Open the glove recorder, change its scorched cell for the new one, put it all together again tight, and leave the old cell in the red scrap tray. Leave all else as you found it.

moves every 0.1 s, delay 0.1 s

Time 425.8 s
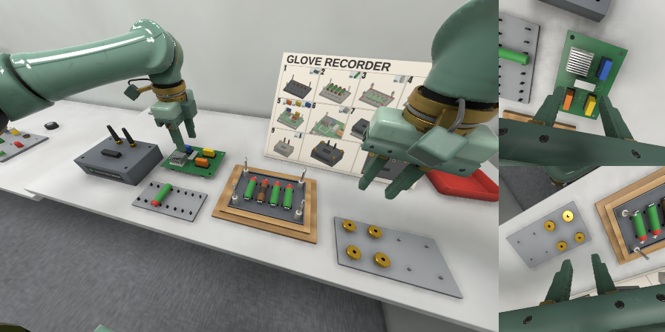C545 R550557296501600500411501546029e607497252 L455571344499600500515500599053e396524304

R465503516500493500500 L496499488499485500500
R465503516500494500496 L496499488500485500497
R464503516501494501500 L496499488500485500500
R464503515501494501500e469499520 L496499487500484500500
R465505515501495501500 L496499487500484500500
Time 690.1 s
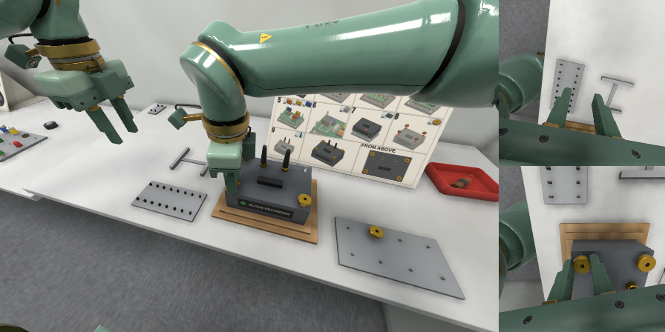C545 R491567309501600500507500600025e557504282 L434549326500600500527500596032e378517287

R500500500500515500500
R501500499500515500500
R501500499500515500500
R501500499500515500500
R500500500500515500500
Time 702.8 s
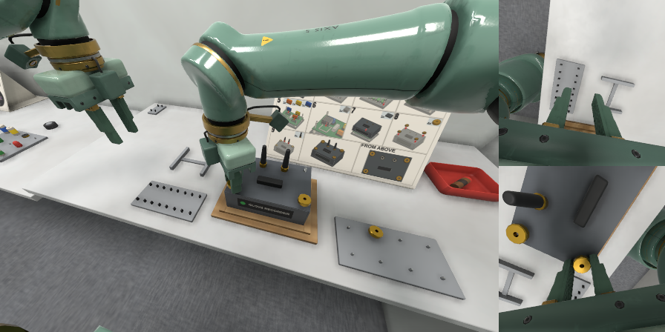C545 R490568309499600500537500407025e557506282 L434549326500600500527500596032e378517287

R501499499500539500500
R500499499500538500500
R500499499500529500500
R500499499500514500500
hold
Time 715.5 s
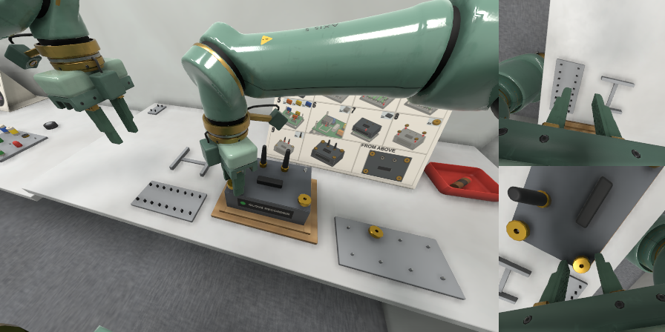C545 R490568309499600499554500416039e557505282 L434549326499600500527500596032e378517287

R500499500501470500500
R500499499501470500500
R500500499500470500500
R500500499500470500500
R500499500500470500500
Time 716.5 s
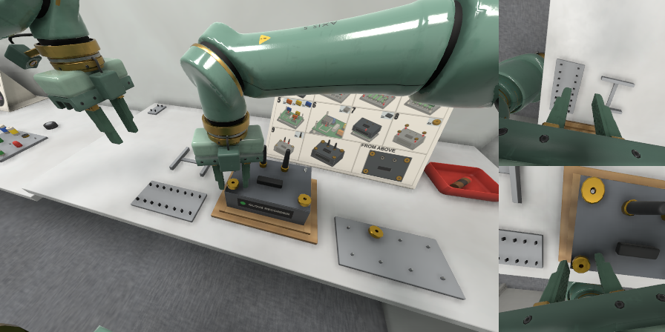C545 R491568309500600499599500516039e557504282 L434549326499600500527500596032e378517287

R500500500500470500500
R500499500500470500500
R500499499500470500500
R500499499500470500500
R500500499500470500500
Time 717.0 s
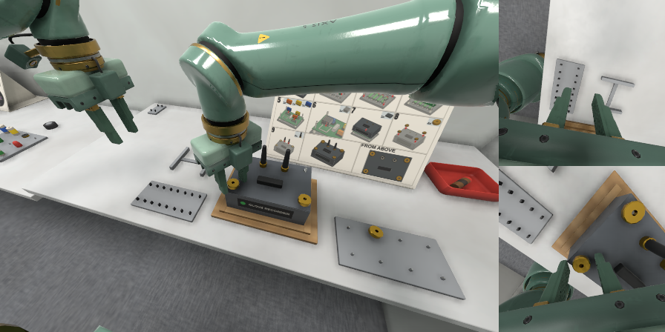C545 R491568309501600499574500567039e556504281 L434549326499600500527500596032e378517287

R500500499500470500500
R500499499500470500500
R500499500500477500500
R500500500500489500500
hold
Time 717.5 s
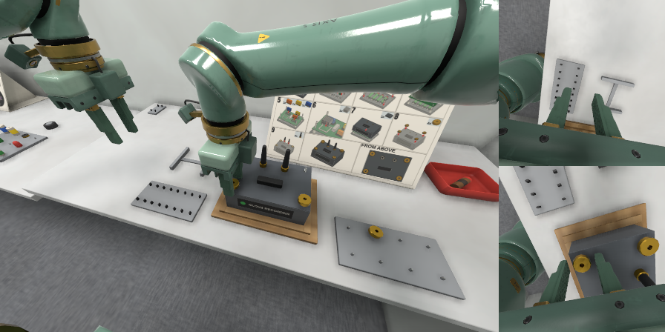C545 R491568309501600500529500596039e556503281 L434549326499600500527500596032e378517287

hold
R500499499
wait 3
R500499499500500500496
hold
R500500500500500500496
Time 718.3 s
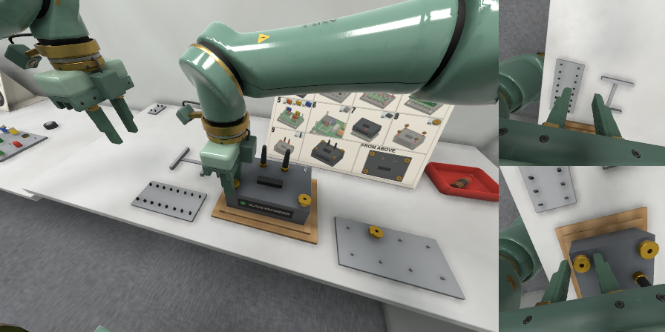C545 R491568309501600500526500596035e556503281 L434549326499600500527500596032e378517287

R500500500
R500500499500500500496
R500499499
R500499499500500500496
hold
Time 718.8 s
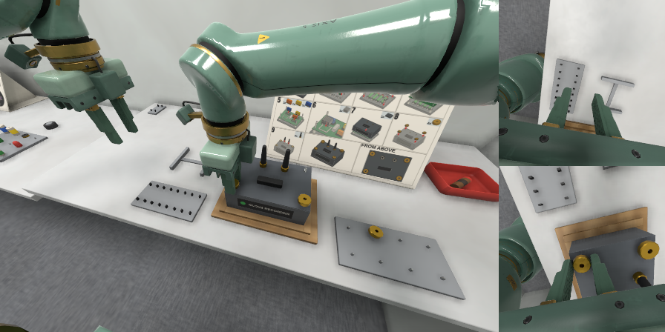C545 R491568309501600500526500596025e556503281 L434549326499600500527500596032e378517287

R500499499500500500496
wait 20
R500499499501509500500
R500499499501525500500
R500499499500536500500
R500499499500539500500
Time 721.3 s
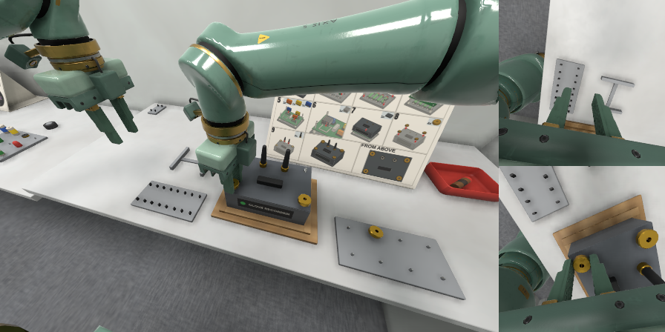C545 R491568309501600500550499587025e556503281 L434549326499600500527500596032e378517287

R500499499500539500500
R500499499500538500500
R500499500500538500500
R500499500500539500500
R500499500500539500500
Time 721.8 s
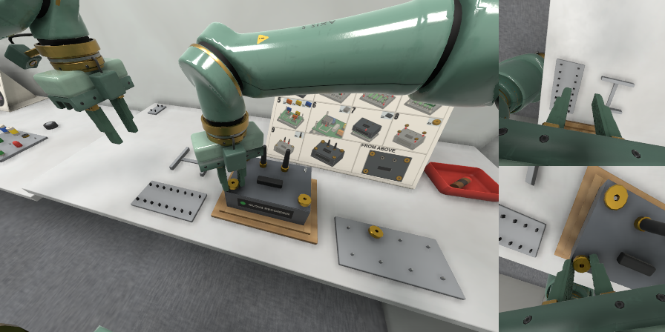C545 R491568309501600499597499523025e556504281 L434549326499600500527500596032e378517287

R500499500500539500500
R500499500501539500500
R500499500501539500500
R500499500500539500500
R500499500500538500500
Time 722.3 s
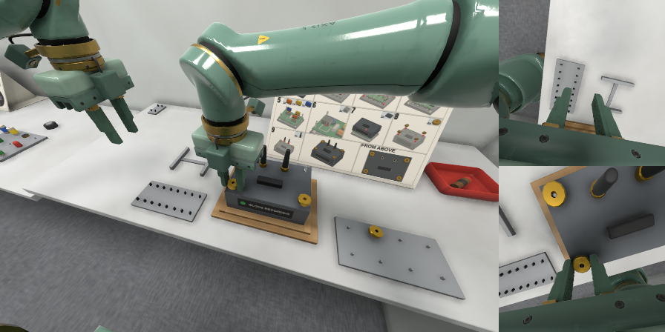C545 R490568309500600499587500450025e556504282 L434549326499600500527500596032e378517287

R500499499500538500500
R500499499500539500500
R500499499500539500500
R500499499500539500500
R500499500501539500500
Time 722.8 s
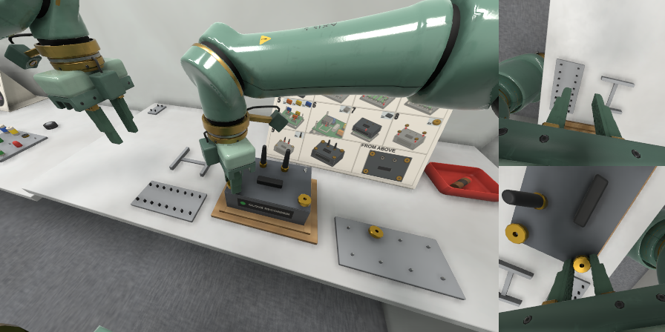C545 R490568309499600499530500404025e557505282 L434549326500600500527500596032e378517287

R500499500501539500500
R500499500500538500500
R500499499500529500500
R500499499500514500500
hold
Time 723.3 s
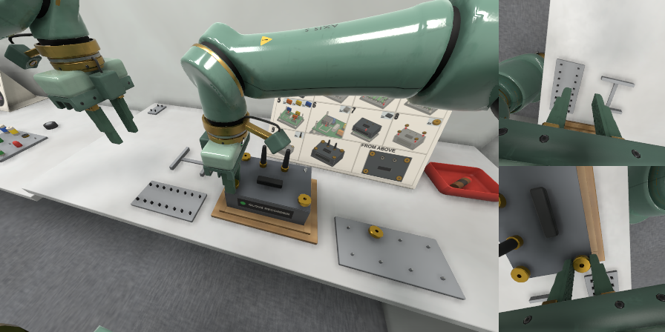C545 R490568309499600500474500403025e557505282 L434549326499600500527500596032e378517287

hold
R500499499500500500514
hold
hold
hold
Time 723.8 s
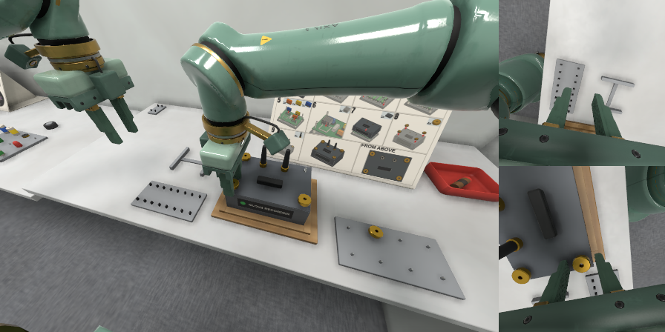C545 R490568309499600500473500404039e557505282 L434549326499600500527500596032e378517287

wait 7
R500500500500493500500
R500500500500481500500
R500499499500473500500
R500499499500470500500
R501500499500469500500
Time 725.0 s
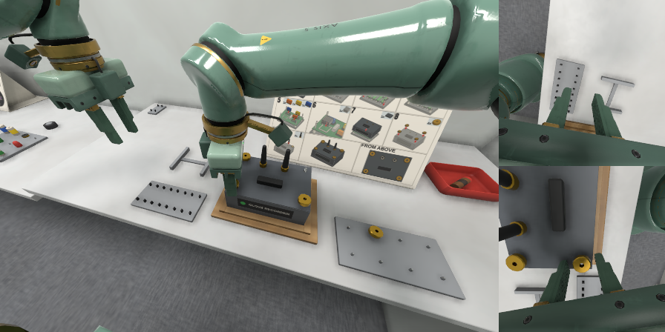C545 R490568309499600500510500400039e557505282 L434549326499600500527500596032e378517287

R501500500500470500500
R500499500500470500500
R500499499501470500500
R500499499501470500500
R500499500500470500500
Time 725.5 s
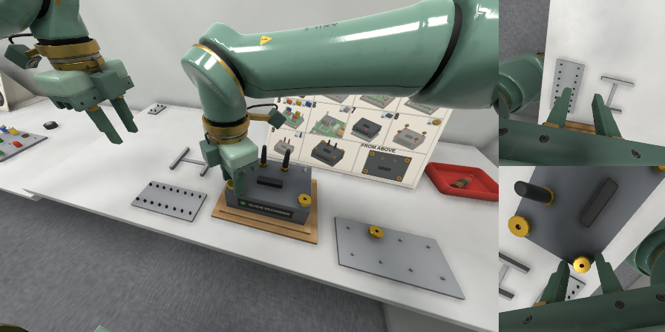C545 R490568309499600500559500419039e557505282 L434549326500600500527500596032e378517287

R500500500500470500500
R500500499500470500500
R500499499500470500500
R500499500500471500500
R501499500500471499500
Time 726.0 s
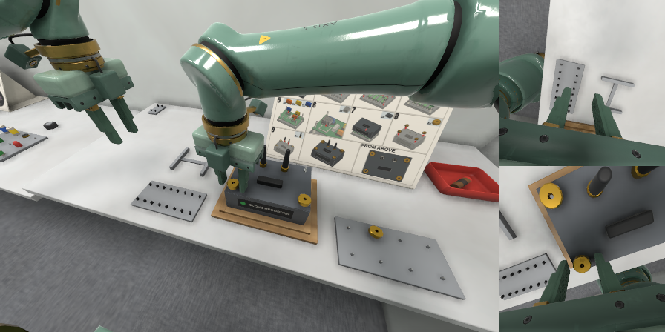C545 R490568309500600499595500470039e557504282 L434549326499600500527500596032e378517287

R501499499500470500500
R500500499500470500500
R500500499500470500500
R499499499500470500500
R500499499500470500500
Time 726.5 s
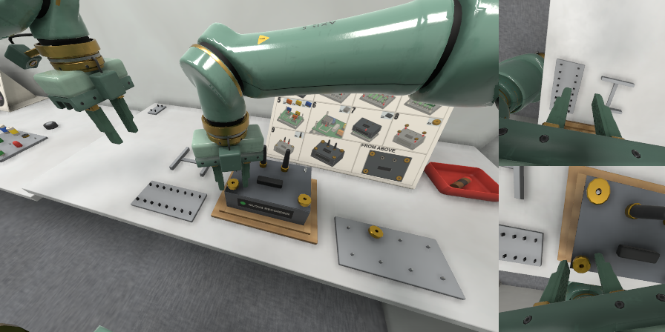C545 R491568309501600499598500521039e556504281 L434549326499600500527500596032e378517287

R500500500500470500500
R500500500500470500500
R500499499500470500500
R500499499500470500500
R500499499500470500500
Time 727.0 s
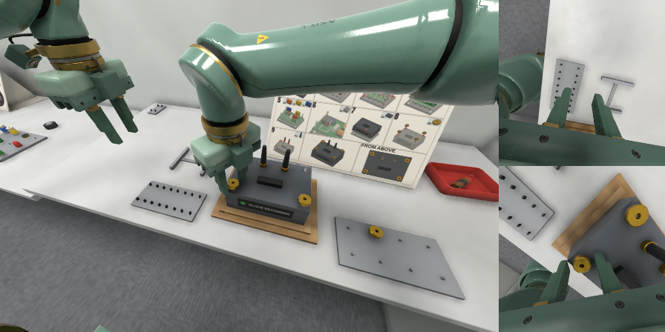C545 R491568309501600500565500576039e556503281 L434549326499600500527500596032e378517287

R500500499500470500500
R500500500500470500500
R500499500500477500500
R500499499500490500500
hold
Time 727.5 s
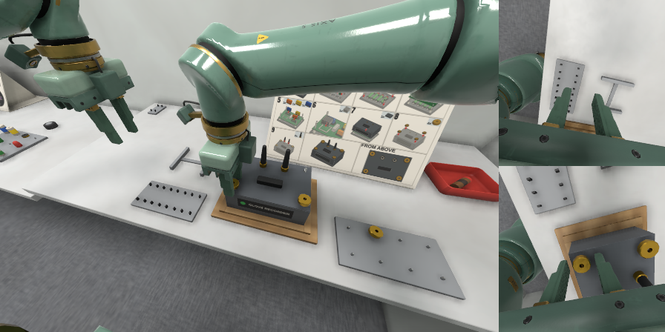C545 R491568309501600500527500596039e556503281 L434549326499600500527500596032e378517287

hold
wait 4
R500500500500500500496
hold
R500499499500499500496
R500499499
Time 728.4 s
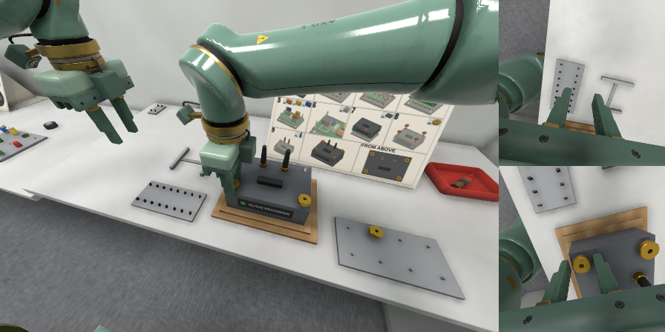C545 R491568309501600500527500596031e556503281 L434549326499600500527500596032e378517287

R500499499500500500496
hold
R500500500500500500496
hold
R500500500501500500496
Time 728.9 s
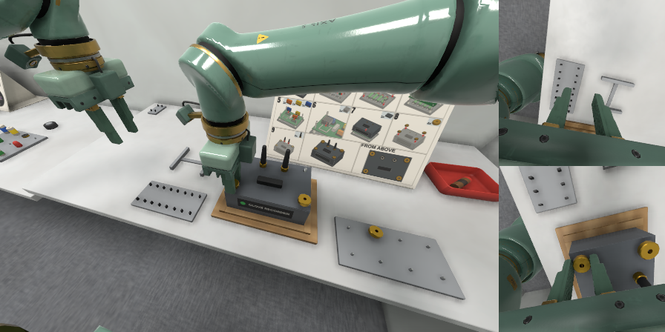C545 R491568309501600500526500596025e556503281 L434549326499600500527500596032e378517287

hold
hold
hold
R500499499
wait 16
R500499499500509500500
R500499499500525500500
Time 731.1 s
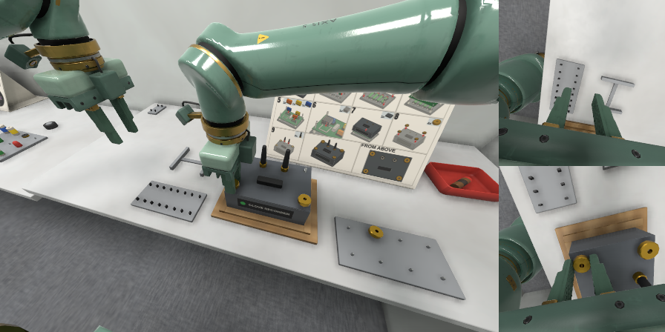C545 R491568309501600500532499595024e556503281 L434549326499600500527500596032e378517287

R500499500500536500500
R500499500500539501500
R500499499500539501500
R500499499500538500500
R500499499500538500500
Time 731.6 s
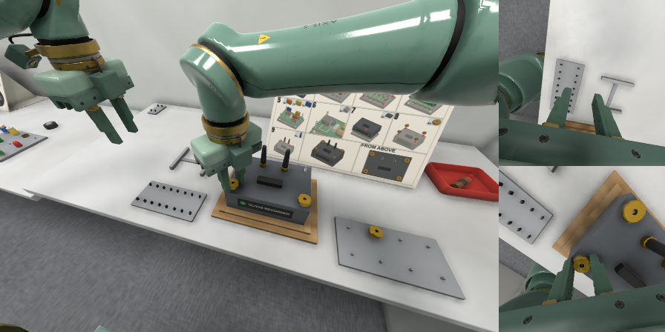C545 R491568309500600499586500550024e556504281 L434549326499600500527500596032e378517287

R500499500500539500500
R500499500500539500500
R500499500500539500500
R500499500500539500500
R500499500500539500500
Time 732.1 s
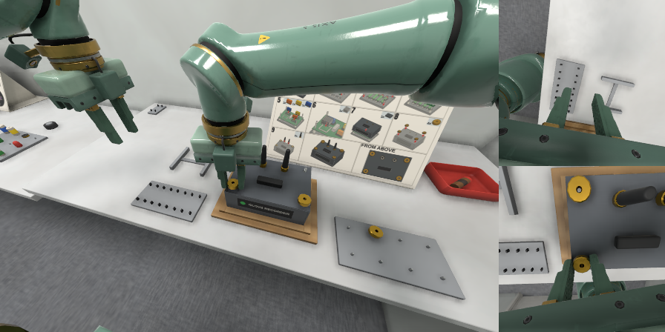C545 R490568309500600499598500478024e556504282 L434549326499600500527500596032e378517287

R500499499500539500500
R500499499501538500500
R500499499500538500500
R500499499500539500500
R500499500500539500500
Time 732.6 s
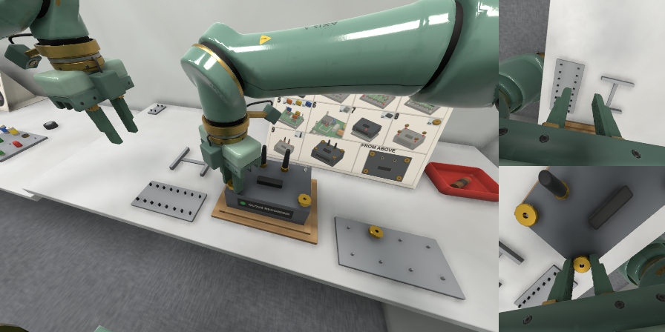C545 R490568309499600500563500422024e557504282 L434549326499600500527500596032e378517287

R500499500500539500500
R500499500500539500500
R500499499500539500500
R500499499500539500500
R500499499500529500500
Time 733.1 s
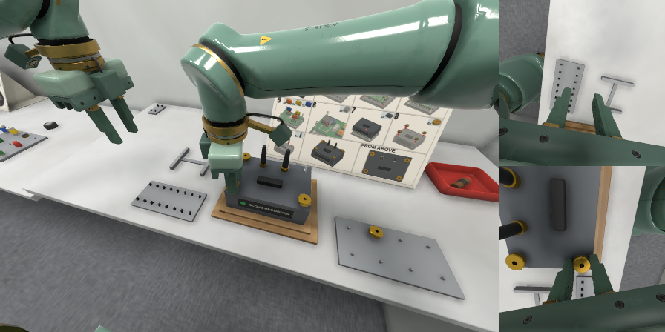C545 R490568309499600500485500401024e557505282 L434549326499600500527500596032e378517287

R500499499500514500500
hold
hold
R500499499500500500514
hold
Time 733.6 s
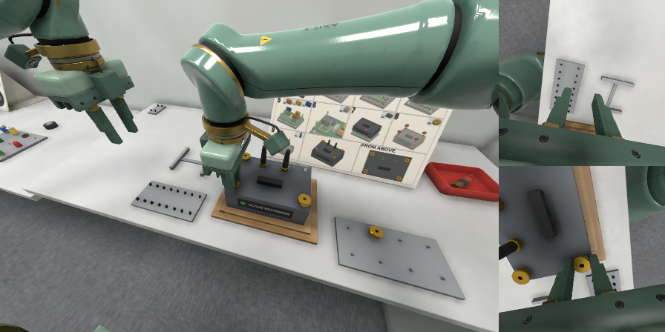C545 R490568309499600500473500404026e557505282 L434549326499600500527500596032e378517287

hold
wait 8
R500500500500493500500
R500500500500481500500
R500500499500473500500
R500499499500470500500
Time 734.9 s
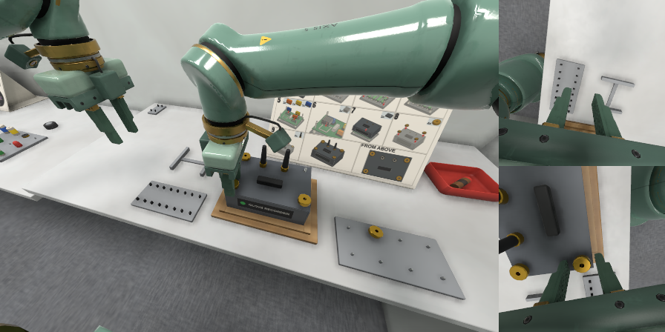C545 R490568309499600500486500401038e557505282 L434549326499600500527500596032e378517287

R501499499500469500500
R501499499500470500500
R500499500500470500500
R500500500500470500500
R500500499500470500500
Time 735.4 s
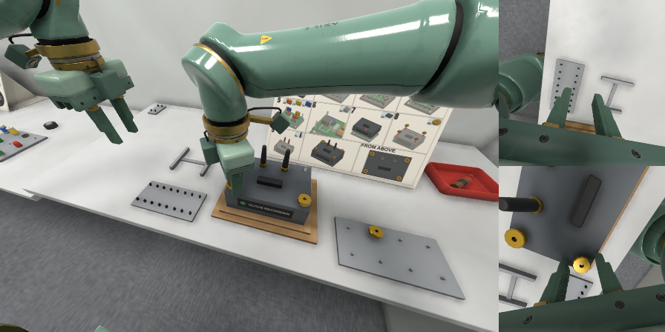C545 R490568309499600499543500410038e557504282 L434549326499600500527500596032e378517287

R500499499500470500500
R500499500501470500500
R500499500501470500500
R500499499500470500500
R500500499500470500500
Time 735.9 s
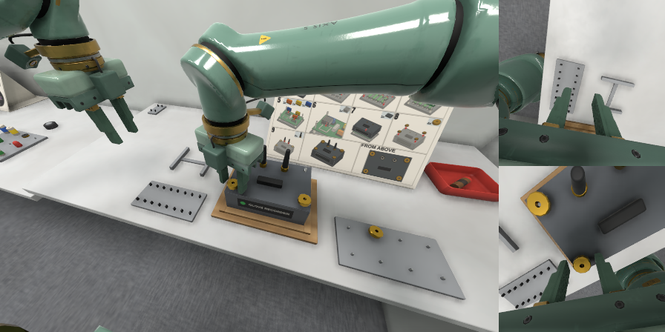C545 R490568309500600500586500448038e557504281 L434549326499600500527500596032e378517287

R500500499500471500500
R500499499500471500500
R500499499500470500500
R500500500500470500500
R500500500500470500500
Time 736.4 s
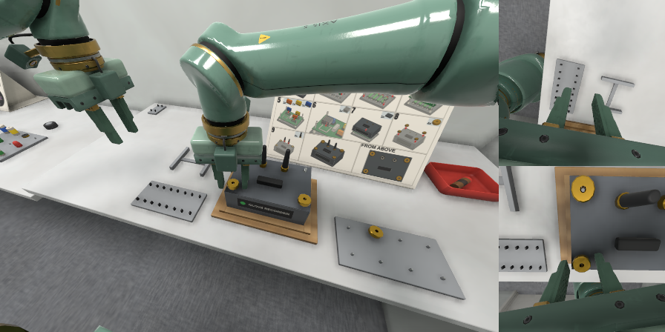C545 R490568309500600499600500509038e556504281 L434549326499600500527500596032e378517287

R500499499500470500500
R500499499500470500500
R500499499500470500500
R500500500500470500500
R500500500500470500500
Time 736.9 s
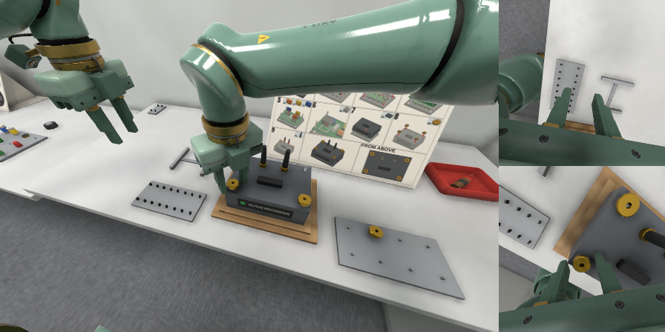C545 R491568309501600499582500558038e556503281 L434549326499600500527500596032e378517287

R500499499500470500500
R500499499500470500500
R500499499500470500500
R500500500500477500500
R500500500500489500500
